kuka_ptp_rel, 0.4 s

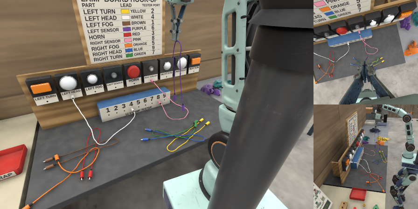R joints -10 10 -19 68 5 93 -18, 499 -41 460, 17 0 -99, 17 -99 3, 0. Torso joints 360. Base. Camera -158 268 558, 81 -28 -52, -33 -94 -1

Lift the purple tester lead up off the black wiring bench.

PTP_REL {A1 2.27, A2 10.87, A3 3.40, A4 -12.56, A5 5.70, A6 2.31, A7 -12.17}
